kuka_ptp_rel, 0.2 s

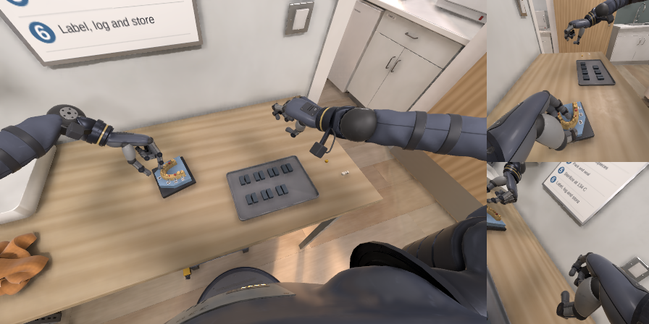R joints 87 81 -105 128 19 -23 58, 510 -245 141, 46 14 -87, 73 50 47, 18, tips 17 24 107, 17 71 108, 7 43 74, -10 40 66, -21 39 60. L joints 77 48 -89 82 130 -68 -36, 491 157 83, -50 -19 -84, -37 93 1, 10, tips 16 -29 124, 16 -65 126, 6 -44 67, -10 -41 60, -21 -39 54. Torso joints 732. Base. Camera 119 -20 553, 56 -15 -81, -26 -97 0

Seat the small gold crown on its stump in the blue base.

R: PTP_REL {A1 6.02, A2 2.21, A3 -5.53, A4 -1.56, A5 18.27, A6 4.09, A7 -19.80}
R: GRIP(14.1)
R: SET_thumb({thumb_x -0.4, thumb_y -1.7, thumb_z -1.7})
R: SET_index({index_x 0.5, index_y -1.8, index_z -3.0})
R: SET_middle({middle_x 0.0, middle_y 0.0, middle_z -2.1})
R: SET_ring({ring_x 0.0, ring_y 0.0, ring_z -2.2})
R: SET_little({little_x -0.2, little_y 0.0, little_z -1.0})
L: PTP_REL {A1 1.44, A2 3.38, A3 0.12, A4 4.59, A5 -1.92, A6 1.81, A7 2.86}
L: GRIP(10.9)
L: SET_index({index_x -1.0, index_y -1.2, index_z 0.1})
L: SET_middle({middle_x 0.1, middle_y 0.2, middle_z 4.8})
L: SET_ring({ring_x 0.1, ring_y 1.0, ring_z 3.9})
L: SET_little({little_x 0.1, little_y 0.1, little_z -1.0})
